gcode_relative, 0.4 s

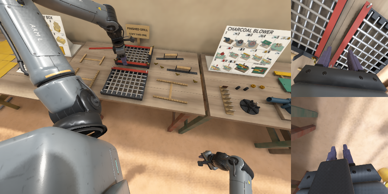R 554 -129 575, 0 0 -100, 0 -100 0, 24. L 263 655 931, 10 1 -99, -22 -97 -4, 50. Base. Head 68 60. Camera 185 62 1410, 19 46 -87, 93 -37 0

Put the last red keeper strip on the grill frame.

T2 G91 G1 X-46.7 Y39.9 Z3.6 A-0.5 B-5.0 C14.2 S59.5
